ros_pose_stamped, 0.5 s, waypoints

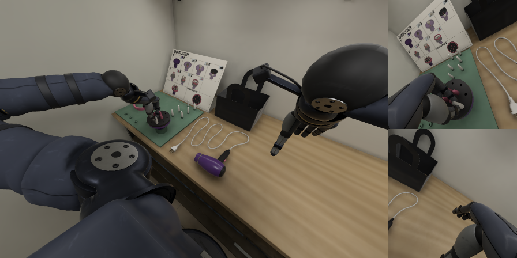R 434 75 235, 0 0 -100, 100 0 0, 96, tips 15 -12 123, 21 106 124, 4 106 125, -13 107 122, -28 104 102. L 267 512 132, 0 0 -100, -89 -45 0, 0, tips 15 -37 124, 17 -56 125, 7 -45 63, -10 -43 56, -22 -41 51. Base. Head 49 44. Camera 103 61 495, 47 54 -70, 76 -65 0
right_pose: {position: {x: 0.4343, y: 0.0755, z: 0.2351}, orientation: {x: -0.707, y: -0.707, z: 0.000, w: 0.000}}
right_gripper: {position: 0.0960}
right_thumb: {thumb_x: 0.0149, thumb_y: -0.0120, thumb_z: 0.1231}
right_index: {index_x: 0.0211, index_y: 0.1057, index_z: 0.1242}
right_middle: {middle_x: 0.0039, middle_y: 0.1062, middle_z: 0.1253}
right_ring: {ring_x: -0.0126, ring_y: 0.1067, ring_z: 0.1216}
right_little: {little_x: -0.0282, little_y: 0.1044, little_z: 0.1022}
left_pose: {position: {x: 0.2669, y: 0.5121, z: 0.1322}, orientation: {x: 0.852, y: -0.524, z: 0.001, w: 0.001}}
left_gripper: {position: 0.0000}
left_thumb: {thumb_x: 0.0152, thumb_y: -0.0368, thumb_z: 0.1243}
left_index: {index_x: 0.0165, index_y: -0.0560, index_z: 0.1251}
left_middle: {middle_x: 0.0068, middle_y: -0.0452, middle_z: 0.0627}
left_ring: {ring_x: -0.0105, ring_y: -0.0426, ring_z: 0.0561}
left_little: {little_x: -0.0217, little_y: -0.0414, little_z: 0.0509}
base: {forward: 0.0000, left: 0.0000, turn_left: 0.000}
head: {pan: 0.859, tilt: 0.774}

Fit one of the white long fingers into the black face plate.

right_pose: {position: {x: 0.4348, y: 0.0763, z: 0.2349}, orientation: {x: -0.707, y: -0.707, z: 0.000, w: 0.000}}
left_pose: {position: {x: 0.2670, y: 0.5122, z: 0.1263}, orientation: {x: 0.852, y: -0.524, z: 0.000, w: 0.003}}
left_thumb: {thumb_x: 0.0162, thumb_y: -0.0467, thumb_z: 0.1213}
left_index: {index_x: 0.0180, index_y: -0.0464, index_z: 0.1217}
left_middle: {middle_x: 0.0067, middle_y: -0.0452, middle_z: 0.0633}
left_ring: {ring_x: -0.0107, ring_y: -0.0429, ring_z: 0.0560}
left_little: {little_x: -0.0211, little_y: -0.0410, little_z: 0.0514}
base: {forward: 0.0002, left: 0.0000, turn_left: 0.000}
